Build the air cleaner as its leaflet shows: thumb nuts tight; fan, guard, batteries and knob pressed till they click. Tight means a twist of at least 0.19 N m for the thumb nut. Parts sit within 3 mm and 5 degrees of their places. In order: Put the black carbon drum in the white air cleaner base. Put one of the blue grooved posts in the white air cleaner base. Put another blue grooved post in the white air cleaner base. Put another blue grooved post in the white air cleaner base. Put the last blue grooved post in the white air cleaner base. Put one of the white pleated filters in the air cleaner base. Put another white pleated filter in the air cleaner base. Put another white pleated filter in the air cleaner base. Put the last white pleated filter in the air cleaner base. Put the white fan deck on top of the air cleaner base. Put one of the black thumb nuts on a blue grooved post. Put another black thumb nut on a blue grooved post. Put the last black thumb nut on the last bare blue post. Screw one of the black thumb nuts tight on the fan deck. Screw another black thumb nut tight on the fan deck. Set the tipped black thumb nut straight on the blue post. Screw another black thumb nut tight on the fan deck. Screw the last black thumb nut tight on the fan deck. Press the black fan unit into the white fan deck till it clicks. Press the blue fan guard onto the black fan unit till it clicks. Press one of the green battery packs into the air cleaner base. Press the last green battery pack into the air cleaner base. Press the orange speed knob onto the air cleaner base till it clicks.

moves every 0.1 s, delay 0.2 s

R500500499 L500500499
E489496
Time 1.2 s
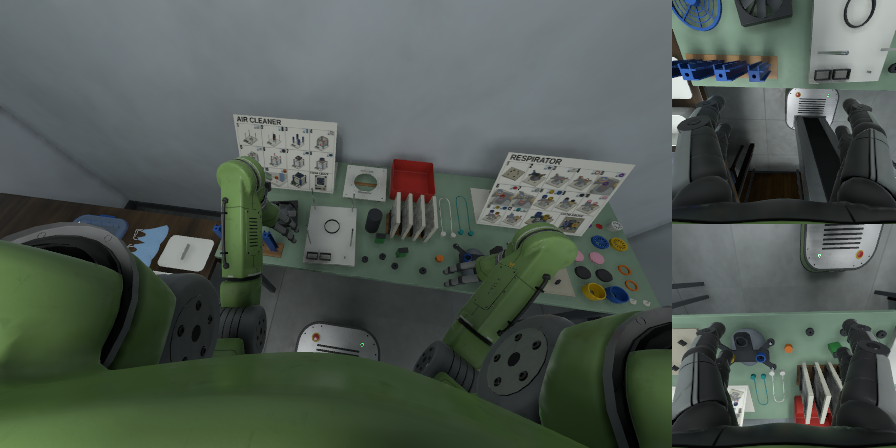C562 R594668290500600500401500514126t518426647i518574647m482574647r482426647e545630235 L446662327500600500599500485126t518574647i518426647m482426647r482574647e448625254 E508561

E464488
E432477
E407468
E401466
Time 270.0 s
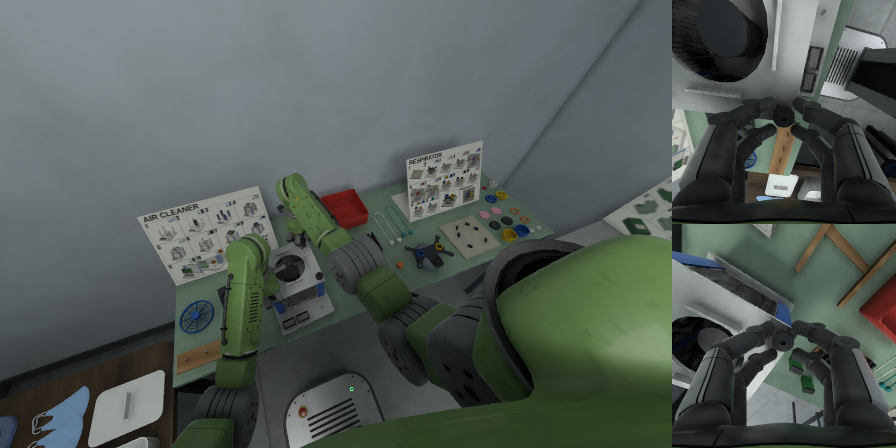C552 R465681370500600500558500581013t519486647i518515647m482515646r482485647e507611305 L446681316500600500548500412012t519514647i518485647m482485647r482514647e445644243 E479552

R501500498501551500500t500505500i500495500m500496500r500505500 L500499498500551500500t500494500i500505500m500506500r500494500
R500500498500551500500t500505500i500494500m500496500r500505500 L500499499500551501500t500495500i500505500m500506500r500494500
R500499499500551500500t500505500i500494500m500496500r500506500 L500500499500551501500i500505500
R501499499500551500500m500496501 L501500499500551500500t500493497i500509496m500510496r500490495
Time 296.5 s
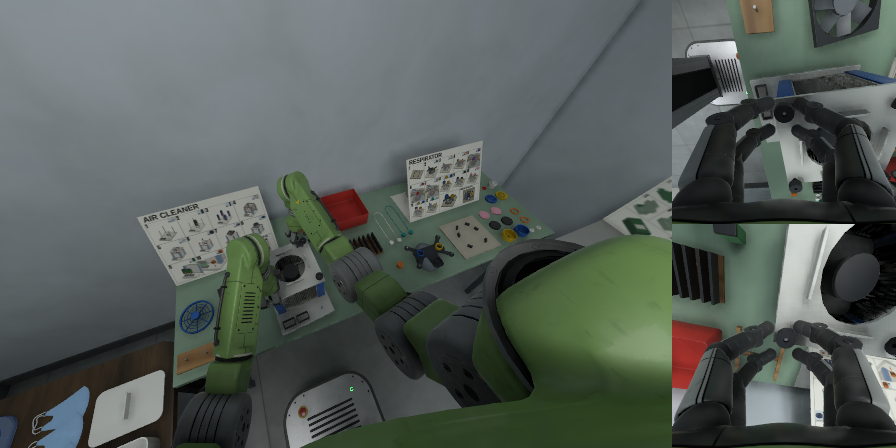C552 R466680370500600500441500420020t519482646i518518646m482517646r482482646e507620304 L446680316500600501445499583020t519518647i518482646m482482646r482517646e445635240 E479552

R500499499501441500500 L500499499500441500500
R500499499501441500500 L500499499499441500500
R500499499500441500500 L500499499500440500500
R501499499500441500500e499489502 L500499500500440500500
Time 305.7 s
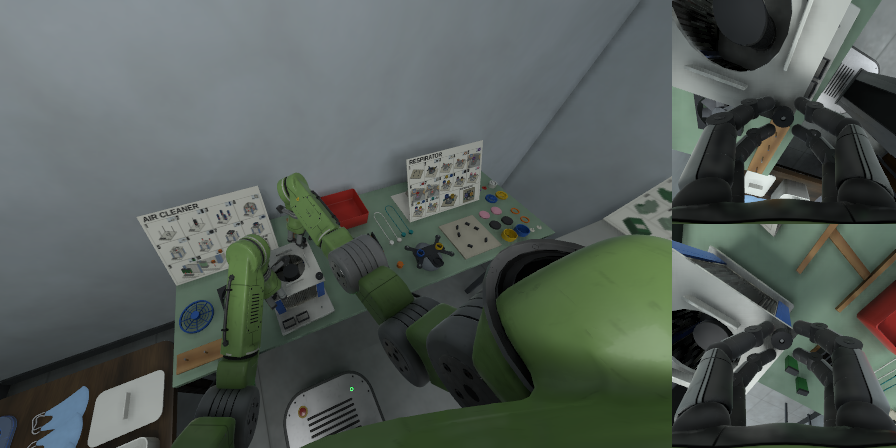C552 R466681370500600500548500588020t519482647i518518646m482518646r482482646e507610305 L446681316500600500570500429020t519518647i518482647m482482647r482518647e445645243 E479552

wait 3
R501499499500501500500t500505500i500496500m500496500r500505500 L500499499500501500500t500494500i500505500m500505500r500495500
R501499499500505500500 L500499499500505500500
R501499499500522500500t500505500i500496500m500495500r500505500 L500499499500522500500t500494500i500505500m500505500r500495500
R501499499500540500500t500505500i500496500m500495500r500505500 L500500499500540500500t500494500i500505500m500505500r500495500
R501499499500549500500t500505500i500496500m500495500r500505500 L500500499500549500500t500494500i500505500m500505500r500495500
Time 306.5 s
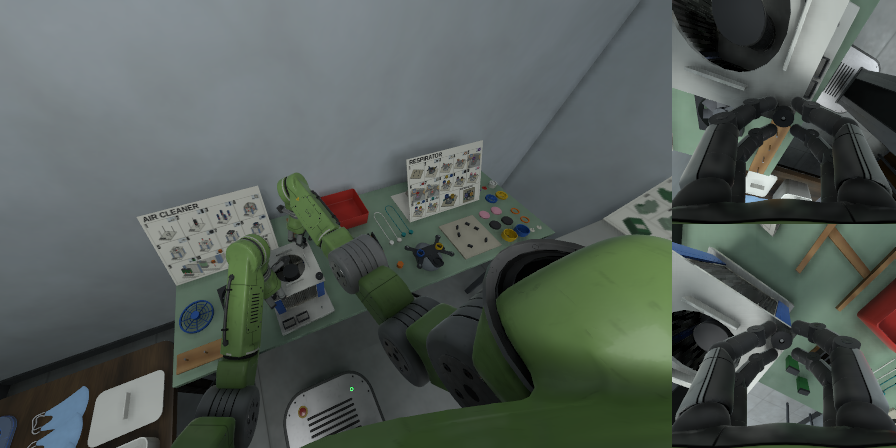C552 R466681370500600500553500585013t519486647i518515646m482515646r482486647e507610305 L446681316500600500566500425011t519513647i518486647m482486647r482514647e445645243 E479552

R500499498500550500500t500505500i500496500m500495500r500505500 L501499499500550500500t500494500i500505500m500505500r500495500
R500499499501551500500t499500500i500496500m500495500r500505500 L501499499500551500500i500505500m500506500r500495500
R501499499501551500500i500496500m500495500r500505500 L500499499500551501500i500501499m500502499r500499499
R501499499500551500500t500498500i500496500m500496500 L500499499500551501500t500488494i500516492m500515492r500485492e500491498
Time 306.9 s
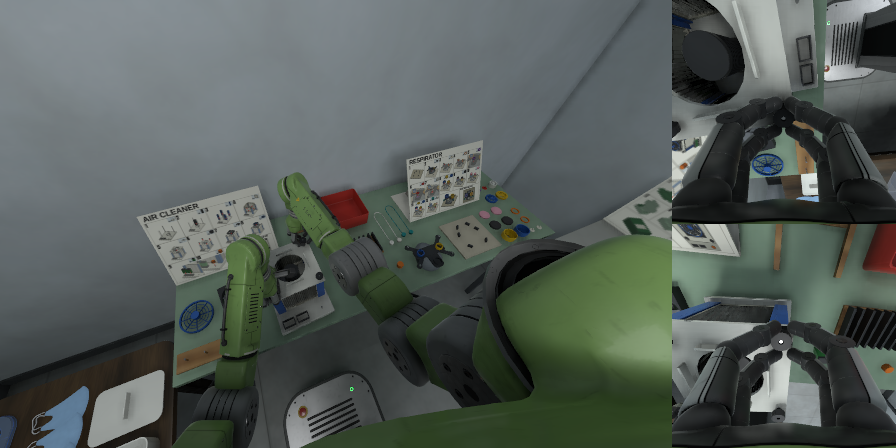C552 R466681370500600500595500532003t519492647i518511646m482509647r482492647e507613304 L446681316500600500503500400000t519506647i518491647m482492647r482508647e445643243 E479552

R500499500500551500500i500496500 L501500499500551500500t500479488i500529483m500528483r500471483
R500500500500551500500t500507497i500494497m500491496r500508496 L501500499500551500500t500474483i500537475m500535476r500464476
R500500500500551500500t500517492i500480489m500477487r500522487 L501500499500551500500
R501499500500551500500t500524486i500470479m500465476r500533477 L501499499500551500500
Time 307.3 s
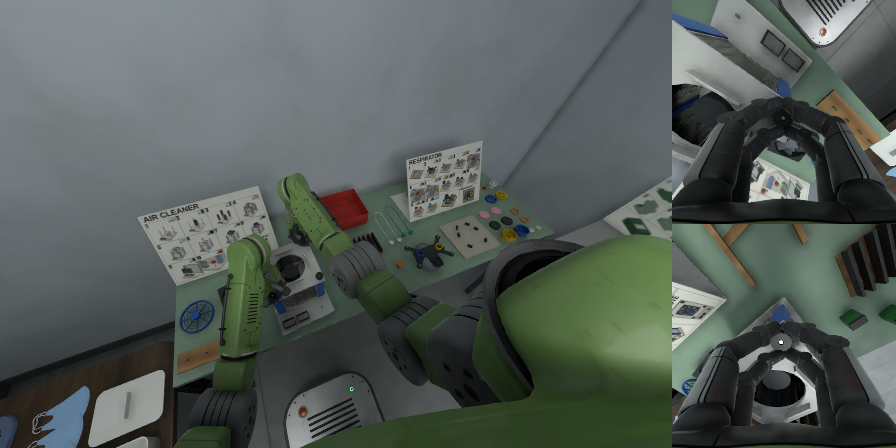C552 R466682370500600500592500460000t518490647i518506646m482508648r482495647e507616305 L446682317500600500435500424000t519503646i518493646m482496645r482506645e445640242 E479552

R502499500501551500500t500525485i500468477m500463473r500535474 L501499499500551500500
R502499500501551500500i500469478m500463474r500534475 L502499499500551500500
R502498500500552500500t500523486m500465475r500532477 L502499499500551500500
R502498500500552500500 L502500499500551500500
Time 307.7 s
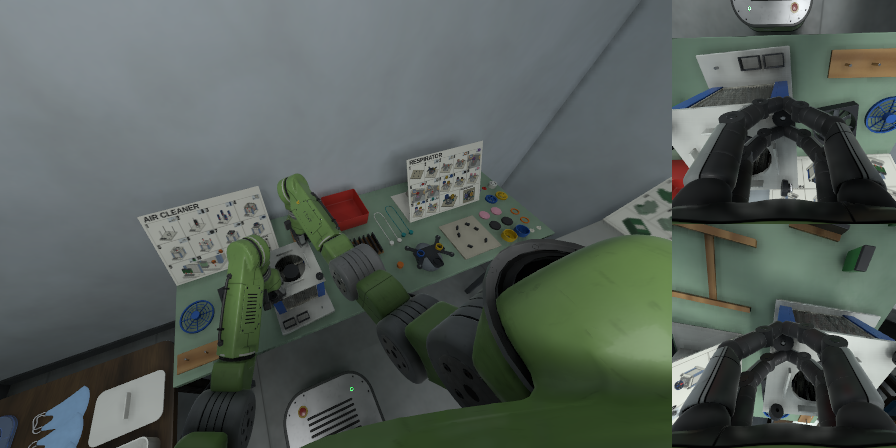C552 R466682370500600500542500409000t518494645i518504645m482505646r482499644e508619304 L446682316500600500401500487000t519503646i518494646m482496645r482505645e445638241 E479552

R503498500500551500500 L501499498500551501500
R503499500500551500500 L501499498500551501500
R503499500500551500500m500463474 L501500498500551500500
R503499499500551500500 L501500498500551500500
